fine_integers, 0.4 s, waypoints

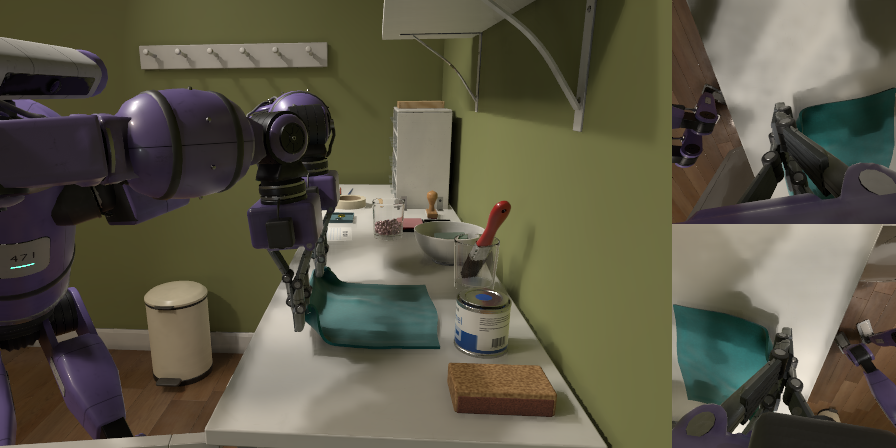R 518 276 45, 7 7 -99, -70 -70 -10, 0. L 380 424 49, 6 5 -100, 70 71 8, 0. Camera 1061 -112 348, -74 62 -25, 65 76 -1
51816,27648,4522,-28144,11636,-598,0,37988,42368,4863,11831,28733,1094,0

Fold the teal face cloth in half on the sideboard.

52874,28787,7541,-27910,11554,-782,79,39167,43471,8072,11848,28787,974,0
